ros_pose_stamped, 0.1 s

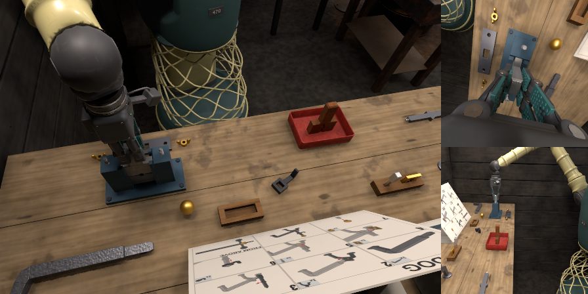R 708 -434 145, 0 0 -100, 97 -23 0, 18. Base. Camera 1058 -406 629, -48 25 -84, 43 90 1
pose: {position: {x: 0.7084, y: -0.4343, z: 0.1452}, orientation: {x: 0.785, y: 0.619, z: -0.001, w: 0.001}}
gripper: {position: 0.0178}
base: {forward: 0.0000, left: 0.0000, turn_left: 0.000}

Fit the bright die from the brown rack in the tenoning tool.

pose: {position: {x: 0.7080, y: -0.4330, z: 0.1432}, orientation: {x: 0.785, y: 0.620, z: 0.001, w: -0.001}}
gripper: {position: 0.0000}
